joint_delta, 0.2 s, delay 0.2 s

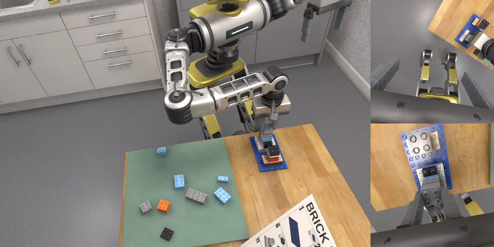R joints 84 32 -85 110 -94 94 102, 394 -84 108, 0 0 -100, -41 -91 0, 30. L joints 131 30 -91 93 -53 106 -117, 369 105 386, 0 0 -100, -9 -100 0, 110. Torso joints 322. Base. Camera 851 -563 823, -65 25 -72, 48 87 -13

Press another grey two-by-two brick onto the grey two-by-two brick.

R488501491499487489498490 L499499500497499501499500 B500500500
